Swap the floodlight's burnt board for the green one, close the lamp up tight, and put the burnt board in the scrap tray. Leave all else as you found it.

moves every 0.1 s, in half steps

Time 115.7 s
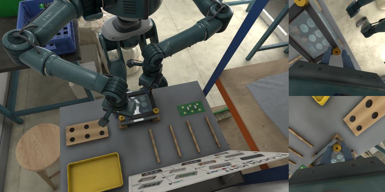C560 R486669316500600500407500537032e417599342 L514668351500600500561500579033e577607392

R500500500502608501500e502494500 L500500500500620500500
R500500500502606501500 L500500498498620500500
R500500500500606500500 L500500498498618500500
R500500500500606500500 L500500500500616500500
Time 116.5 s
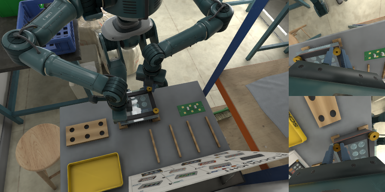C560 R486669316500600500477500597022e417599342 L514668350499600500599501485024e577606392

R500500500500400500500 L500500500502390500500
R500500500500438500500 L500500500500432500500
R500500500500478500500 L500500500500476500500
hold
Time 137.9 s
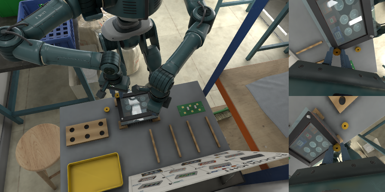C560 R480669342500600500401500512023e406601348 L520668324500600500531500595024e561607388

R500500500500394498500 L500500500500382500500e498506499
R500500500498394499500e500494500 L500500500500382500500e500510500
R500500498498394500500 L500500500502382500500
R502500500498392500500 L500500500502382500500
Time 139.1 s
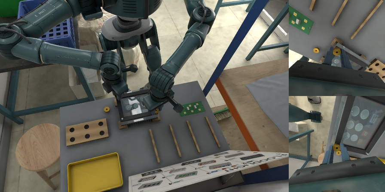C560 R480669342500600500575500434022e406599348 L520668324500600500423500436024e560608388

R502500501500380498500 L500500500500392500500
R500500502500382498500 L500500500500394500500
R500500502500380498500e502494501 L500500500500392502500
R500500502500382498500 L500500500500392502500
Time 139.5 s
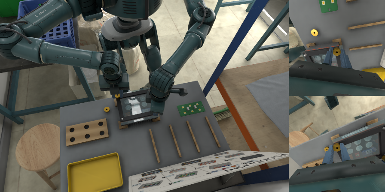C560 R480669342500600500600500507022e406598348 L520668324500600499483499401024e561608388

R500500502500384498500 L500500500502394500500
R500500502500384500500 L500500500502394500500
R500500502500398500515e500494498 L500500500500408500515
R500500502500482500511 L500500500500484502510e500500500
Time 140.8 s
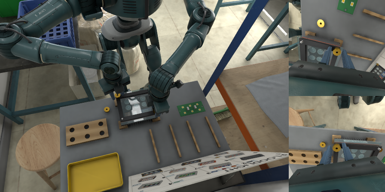C560 R480669342500600500590500544033e406598348 L520668324500600500517500402034e560608388

R500500500500618500500 L500500500500606500500
R500500500502618500500e498498500 L500500500500606500500
R500500500502620500500 L500500500500608500500
R500500500500618500500 L500500500498606500500
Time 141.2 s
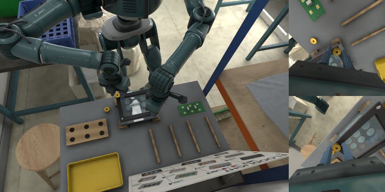C560 R480669342500600500590500457033e406599348 L520668324500600500441500420034e560607388

R500500500500618500500 L500500500498606500500
R500500500500618500500e500500502 L500498500500606500500
R500500500500618500500 L500500500500606500500
R500498500500618500500 L500500498500608500500
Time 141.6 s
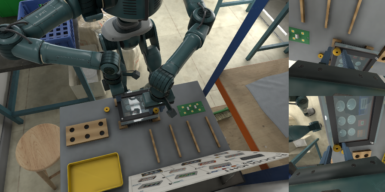C560 R480669342500600500523500403033e406599348 L520669324500600500401500487034e561609388

R500498500502616500500 L500498498500610500500
R498502500502614500500e502498500 L498500500500612500500
R500502500500610502500 L500500502500614500500
R502500500500608502500 L502502500498618500500
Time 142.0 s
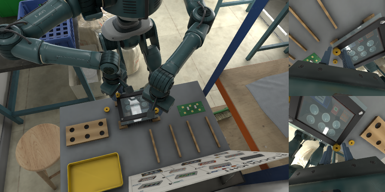C560 R480669342500600500441500419033e406599348 L520668324500600500425500566034e560607388

R500500500500606500500 L502502500498618500500
R500500498500608500500 L500500500500618500500
R500500500500606500500e498498500 L498498500500618500500
R500500500500604500500 L500500500500616500500
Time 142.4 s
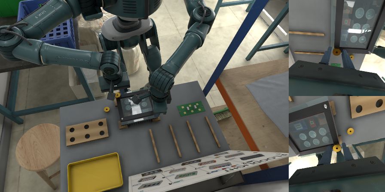C560 R480669342500600500401500487033e406600348 L520668324500600500504500600034e560607388

R500500500500608500500 L502500500498618500500
R500500500500606500500 L500500500498618500500
R500500500500606500500e498498500 L500500500500618500500
R498500500502606500500 L500500500500616498500
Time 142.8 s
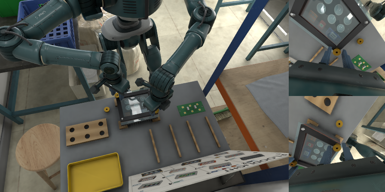C560 R480669342500600500422500563033e406601348 L520668324499600500580501559034e561607388

R500500500502608500500 L500500500500620498500
R500500500500592502467 L500500500500602500467
R500500500500516502500e504496499 L500500500500520500500e500498500
R500500500500436500500 L500500500500430500500
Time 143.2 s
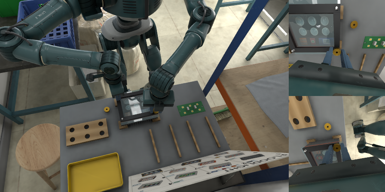C560 R480669342500600500464500593024e406601348 L520668324500600500600500505025e561607388

R500500500500400498500 L500500500500388500500
R500500500500394500500 L500500500500382500500
R500500500500394500500e502494500 L500500500500382502500
R500500500500392498500 L500500500500382502500
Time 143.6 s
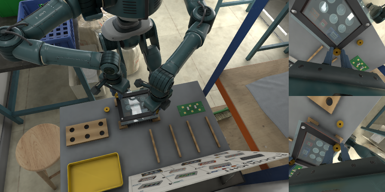C560 R480669342500600500409500541023e406600348 L520668324500600500561500580024e561607388

R500500500500394498500 L500500500500382500500
R500500500500394498500e498498500 L500500500500382500500
R500500500500394498500 L500500500500382500500e500506500
R500500500500392498500e500494500 L500500500502380500500e498510500
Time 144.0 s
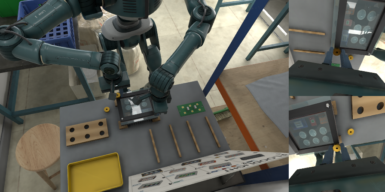C560 R480669342500600500407500463023e406600348 L520668324500600499477501597024e561607388

R500500500500392500500 L500500500502380501500
R500500500500392500500 L500500500500382500500
R500500500500390498500 L500500500500384500500
R500500500500390498500e498494500 L500500500500388500500
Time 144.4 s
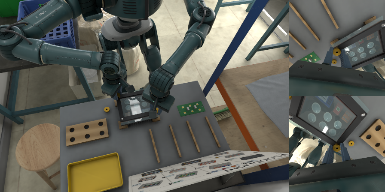C560 R480669342500600500464500407023e406600348 L520668324500600500410500543024e561608388

R500500500500386500500 L500500500500390500500e500500500
R500500500498382500500e502496500 L500500500500390502500
R500500500500382498500 L500500500502392501500
R500500500500380498500 L500500500502394501500
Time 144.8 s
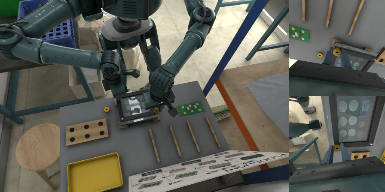C560 R480669342500600500549500413023e406599348 L520668324500600500407500462024e561608388

R500500500498380500500e504494499 L500500500500394500500
R500500500498382500500 L500500500500394500500
R500500500500384500500 L500500500500394500500
R500500500500382500500 L500500500500392500500
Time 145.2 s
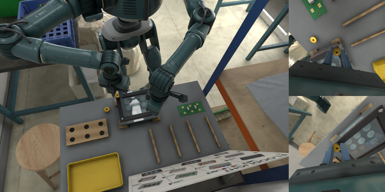C560 R480669342500600500599500484023e406599348 L520668324500600500463500407024e561608388

R500500500500382500500e502492500 L500500500500392500500
R500500500500380500500 L500500500500392502500
R500500500500380500500 L500500500500394502500
R500500500500400500514 L500500500502410500514
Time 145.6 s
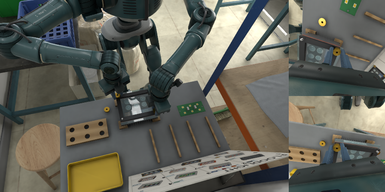C560 R480669342500600500574500568023e406598348 L520668324500600499542500409024e561608388

R500500500500482500510 L500500500502484500510
R500500500500570500500e502496500 L500500500500564500500
R500500500500610500500 L500500500500598500500
R500500500500618500500 L500500500500606500500
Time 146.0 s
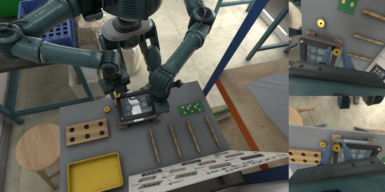C560 R480669342500600500590500544033e406598348 L520668324500600500518500402034e560608388

R500502500500618500500 L498500500500606500500
R500500500500618500500e500498500 L500500500498606500500
R500500500502618500500 L500500500498606500500
R500500500500618500500 L500500500500606500500
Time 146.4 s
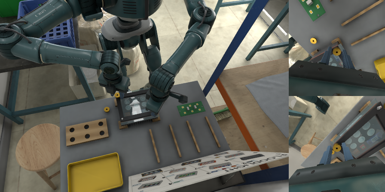C560 R480669342500600500591500458033e406599348 L520668324500600499442499419034e561608388

R500500500500620500500 L500500500500608500500
R500500500500618500500e500498500 L500500500500608500500
R500500500500618500500 L500500500498606500500
R502500500500618500500 L500500500498608500500
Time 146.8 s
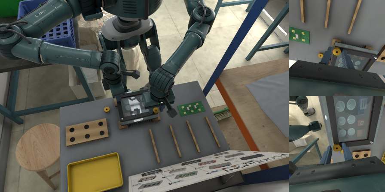C560 R480669342500600500523500403033e406599348 L520668324499600500401499487034e561607388

R500500500502616500500 L502500500500610500500
R500500500500614500500e500498500 L500500500500612500500
R500500500500610500500 L498500500498614500500
R500500500500608500500 L500500500498618500500
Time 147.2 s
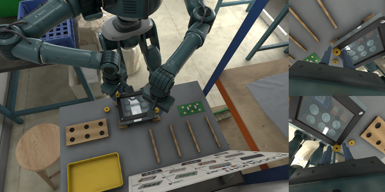C560 R480669342500600500441500419033e406599348 L520668324499600500425500566034e561607388

R500500500500606500500 L502500500500618498500
R500500500500608500500e500498500 L500500500500618498500
R500500500502608500500 L498500500500618500500
R500500500502606500500 L500500500500618500500
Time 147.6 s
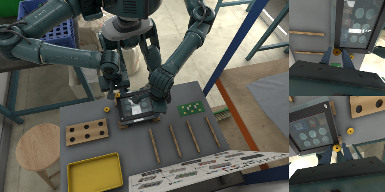C560 R480669342500600500403500477033e406600348 L520668324500600500493500600034e560607388

R500500500500608502500 L500500500500620500500
R500500500500606502500e501500498 L500500500500618500500
R500500500500606500500 L500500500500618500500e498504499
R500500500500608500500e496500501 L500500500500620500500
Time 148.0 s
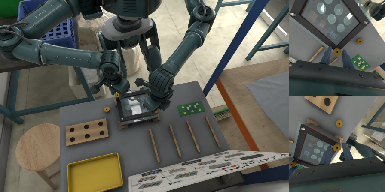C560 R480669342500600500422500563033e406601348 L520668324500600500581500559034e560607388

R498500500500608500500 L500502500500618500500
R500498500500592500467 L500498498498602500467
R500500500500516500500 L500500500500518500500
R500500500500436500500 L500500500500430500500
